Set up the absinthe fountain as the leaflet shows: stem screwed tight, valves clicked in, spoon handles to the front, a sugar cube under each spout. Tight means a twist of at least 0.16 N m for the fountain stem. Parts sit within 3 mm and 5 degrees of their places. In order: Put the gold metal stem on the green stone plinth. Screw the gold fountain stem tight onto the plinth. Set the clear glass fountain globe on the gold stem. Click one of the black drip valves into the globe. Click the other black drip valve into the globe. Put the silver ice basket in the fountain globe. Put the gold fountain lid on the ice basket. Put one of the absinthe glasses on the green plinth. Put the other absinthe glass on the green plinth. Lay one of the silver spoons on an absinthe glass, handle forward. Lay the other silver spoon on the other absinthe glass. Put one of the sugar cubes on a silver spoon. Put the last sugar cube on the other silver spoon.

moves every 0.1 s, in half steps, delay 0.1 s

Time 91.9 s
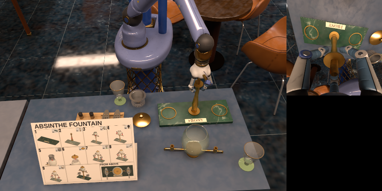C548 R558714454500600500401500516034t500475647i522512647m479513647e521612516

R498500501500392500500
R500500500500392500500
R500498500500392500500
R498498501500392500500
R500500500500394500500
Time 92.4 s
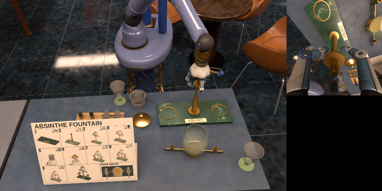C548 R558713454500600500433500426034t500475647i522513647m478513647e515611512

R500500500500394500500
R500500500500392500500
R498498501500394500500
R500500500500394500500
R500500500500392500500
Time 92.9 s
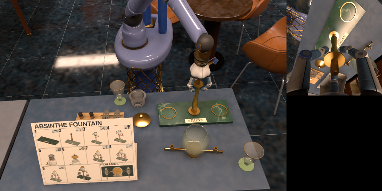C548 R557713454500600499515499401034t500475647i522513647m478513647e511611508

R500500500500392500500
R500498500500392500500
R500500500501392502500
R500500500501394502500
R500500500500394500500
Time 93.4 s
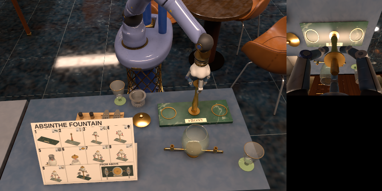C548 R557713454500600499595500469034t500475647i522513647m478513647e505612502

R498500501500392500500
R498500501500394500500
R500500500500394500500
R500500500500392500500
R500500500500394500500
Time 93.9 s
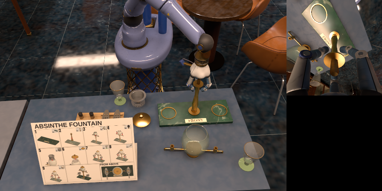C548 R557713454500600500578500563034t500475647i522513647m478513647e499614497

R500500500500392500500
R500498500500392500500
R500498500500392500500
R500500500500392500500
R499498498499406498500
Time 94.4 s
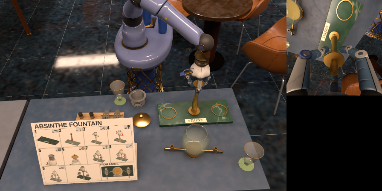C548 R558713454500600500489500599034t500475647i522513647m478513647e493618492

R499498498499446498500
hold
hold
Rt500504500i496498500m504497500
Rt500505500m505497500
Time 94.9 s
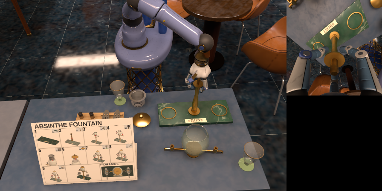C548 R558713453501600500456500590034t500475647i522513647m479513647e492619491

Rt500505500i496497500m505497500
Rt500505500i495497500m505497500
Rt500505500m505497500
Rt500503500i495497500m506497500
Rt500500499i495497500m501499499
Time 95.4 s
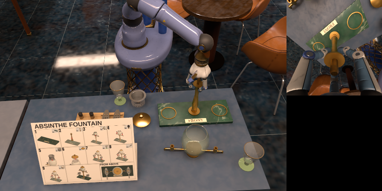C548 R558713453501600500457500590020t500482647i516509647m484509648e492619491

Rt500504498i497498498m505497497
Rt500508497i493496496m510494495
Rt500509497i491496495m512494494
hold
Ri491495495m511494494
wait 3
R499498503498538501500
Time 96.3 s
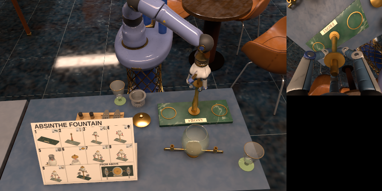C548 R558713453501600501457500590017t500484646i514508646m485508647e492619491

R499500503498576501500
R500498500498592501500
R500498500500596500500t500508497i488496495m512493494
R500498500500596500500t500509496i487496493m513492493
R500498500499594498500i486495493m513491493
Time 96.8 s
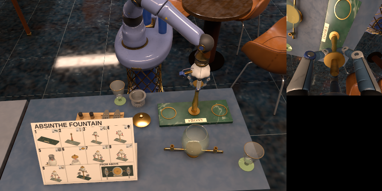C548 R558713453500600500535500594016t500484646i515507646m486509647e497616495

R498498501498594501500
R498498501498592501500
R498498501500594500500i486495493
R498498501500594500500
R500498500500596500500
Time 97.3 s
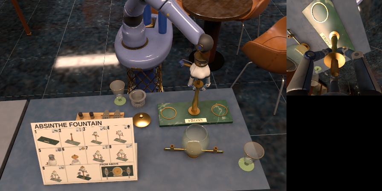C548 R557713454501600500591499542016t500485646i514508646m486509647e500614499

R500498500498594501500
R500498500500594500500
R500498500501594502500
R500498500501594502500
R500498500500594500500
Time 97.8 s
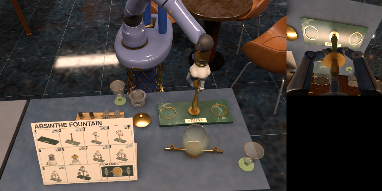C548 R557714454501600500591499458016t500485646i514507646m486509647e505612503

R500498500500594500500
R500498500500596500500i485496493
R500498500501596502500
R500498500501594502500
R499498498500594500500
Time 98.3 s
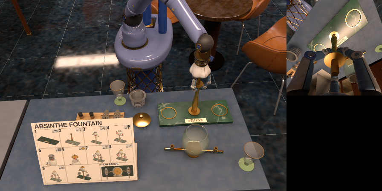C548 R558714454500600499517499401016t500485646i514508646m486508647e511611508

R497498499500594500500
R497498499502596499500
R497498499502596499500
R498498501500592500500
R498500501500594500500
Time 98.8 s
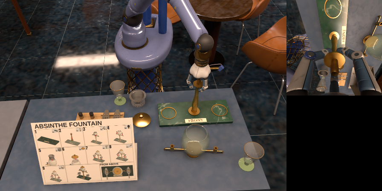C548 R558714454500600499442500418016t500484646i514508646m486508647e515611511

R498500501502594499500
R496500501502594499500
R498500501500594500500
R498500501500594500500
R498500501500594500500
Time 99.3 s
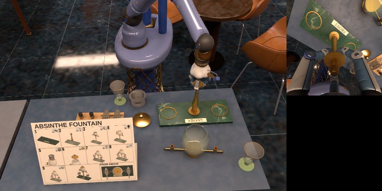C548 R558714454500600500400500501016t500484646i514508646m487508647e521612516

R498500501499586498500
R498498501499554498500
hold
R498498501502504499500
hold
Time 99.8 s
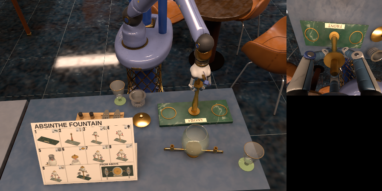C548 R558714454500600500409500542016t500484646i514508646m487508647e524612517

hold
Rt500506497i489497495m509494495
Rt500502499i496499498m503498498
Rt500499500i501500500m499500500
Rt500499500i501501500m499501500
Rt500499500i502501500m499501500
Rt500498500i502501500m498501500
Rt500495500i505503500m495503500
Rt500493500i505503500m494504500
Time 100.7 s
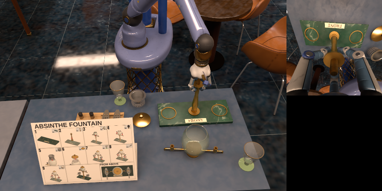C548 R558714454500600500409500541024t500479647i517510646m483510647e523612517

Ri504503500m495503500
Rt500498500
R500500500500492500500
R500500500498454501500
R498500501498416501500
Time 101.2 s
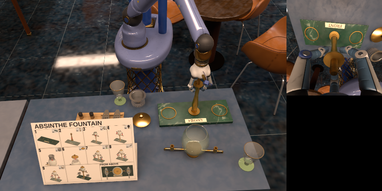C548 R558714454500600500404500529034t500475647i521512646m478513647e523612517

R498500501500396500500
R499500498500392500500
R499500498500392500500
R500498500500392500500
R501498502500394500500
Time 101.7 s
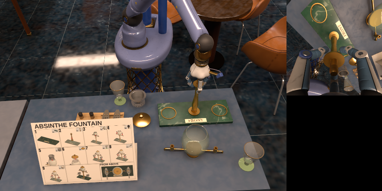C548 R558714454500600499417500444034t500475647i521512646m478513647e518611513

R501500502500392500500
R498500501500392500500
R497498499500392500500
R500498500500394500500
R502500499501392502500
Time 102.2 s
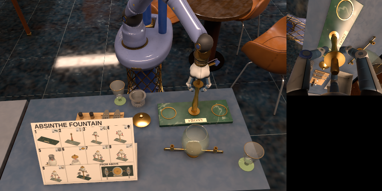C548 R557713454501600499512499401034t500475647i521512646m478513647e511611508

R500500500501392502500
R498500501500394500500
R498500501500392500500
R500500500500392500500
R500500500500394500500
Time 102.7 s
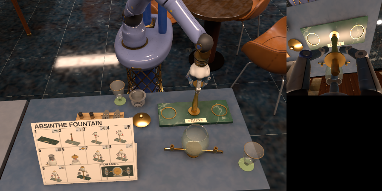C548 R557714454501600499590499456034t500475647i521512646m478513647e505612504

R500500500500392500500
R500500500500394500500
R500500500501392502500
R500500500501392502500
R500500500500392500500
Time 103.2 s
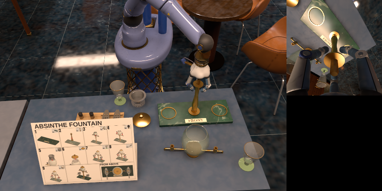C548 R557714454500600500590500543034t500475647i521512646m478513647e501613500

R500498500499392498500
R500498500500392500500
R500500500498394501500
R498500501500394500500
R498500501500394500500
